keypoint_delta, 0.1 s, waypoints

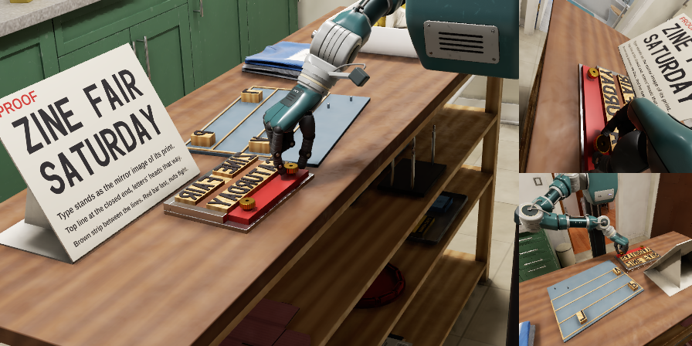R 28 624 1401, 0 100 0, -88 0 -48, 13, tips 15 27 124, 15 66 126, 7 45 63, -10 43 56, -22 42 51. Base. Camera 664, -2 41 91, 100 5 0

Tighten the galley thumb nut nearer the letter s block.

R499501499501499511501499490t500496500i500505499m500499505r500500504l500499503 B500500500
